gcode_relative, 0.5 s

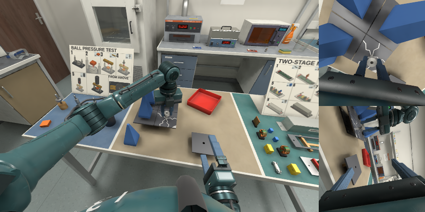R 364 -106 110, 98 17 -4, 4 0 100, 110. L 527 59 95, 1 0 -100, 35 -94 0, 26. Base. Camera 111 15 515, 73 14 -67, 18 -98 0

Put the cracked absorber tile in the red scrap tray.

T2 G91 G1 X0.5 Y-0.1 Z32.7 A0.0 B0.0 C0.0 S21.5
